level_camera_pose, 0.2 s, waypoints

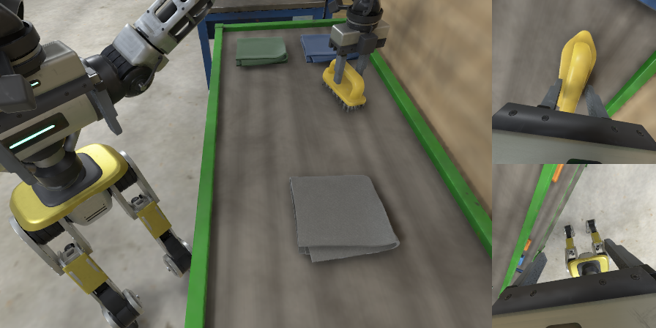R -242 262 266, 0 100 0, -69 0 -72, 110. L 231 388 614, 0 100 0, 96 0 28, 44. Camera 1449, -3 75 66, 100 4 0
R439565317500600500431500428110 L558597404500600500596500528044

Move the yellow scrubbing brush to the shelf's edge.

R439566317 L558597403500600500596500528000
